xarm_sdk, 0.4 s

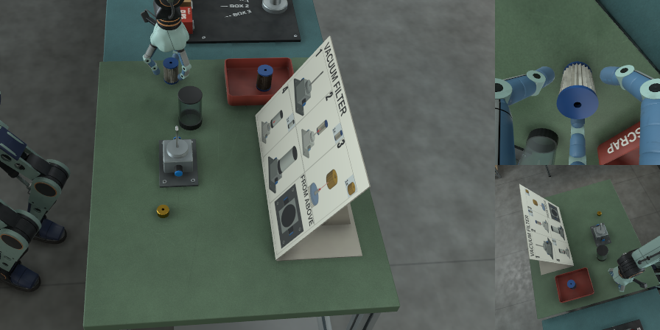R 467 225 42, 0 0 -100, 84 55 0, 57, tips 0 -36 147, 31 18 146, -31 19 147. Camera 925 -907 1201, -12 60 -79, 96 28 6
arm.set_servo_cartesian([467.2, 225.1, 41.9, -179.9, -0.2, 123.1])
arm.set_gripper_position(340)
arm.move_thumb(0.0, -36.5, 146.8)
arm.move_index(31.4, 18.1, 146.5)
arm.move_middle(-31.5, 18.5, 146.7)

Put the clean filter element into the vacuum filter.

arm.set_servo_cartesian([467.2, 225.2, 41.9, -179.9, -0.2, 123.0])
arm.set_gripper_position(251)
arm.move_thumb(0.0, -27.8, 146.8)
arm.move_index(25.0, 14.8, 146.5)
arm.move_middle(-23.9, 13.6, 146.7)
